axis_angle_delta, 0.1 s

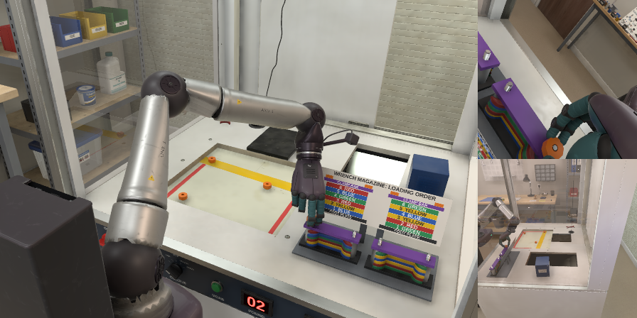R 458 -210 88, 0 -2 -100, -92 -39 1, 18, tips 15 30 124, 24 62 124, 6 64 124, -10 43 56, -22 42 51. Base. Camera -337 -417 693, 78 40 -49, 46 -89 1

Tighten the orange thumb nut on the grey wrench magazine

position: -0.2 0.0 -0.1; rotation: 0.04 -0.01 -1.00 17.5; gripper: 0.0; thumb: 1.0 2.9 -1.2; index: -0.3 -1.2 -0.4; middle: -0.1 -1.2 -0.5; ring: 0.0 0.0 0.0; little: 0.0 0.0 0.0
base: 0.0 0.0 0.0
